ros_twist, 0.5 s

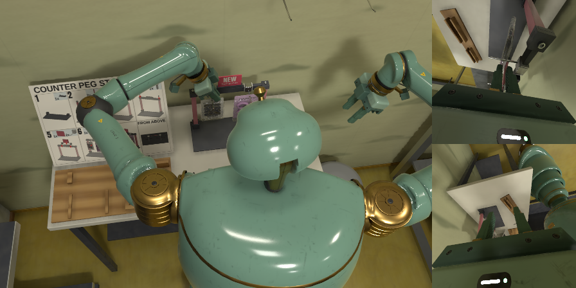R 435 -270 254, -7 37 -93, -98 -19 0, 40. L 502 139 220, 8 -41 -91, 98 19 0, 8. Base. Camera -277 90 1232, 51 3 -86, 6 -100 0

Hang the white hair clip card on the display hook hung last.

right_twist: {linear: {x: 0.000, y: 0.000, z: 0.000}, angular: {x: 0.00, y: 0.00, z: 0.00}}
right_gripper: {position: 0.040}
left_twist: {linear: {x: -0.035, y: 0.013, z: 0.045}, angular: {x: 0.00, y: 0.00, z: 0.00}}
left_gripper: {position: 0.040}
cmd_vel: {linear: {x: 0.000, y: 0.000}, angular: {z: 0.000}}
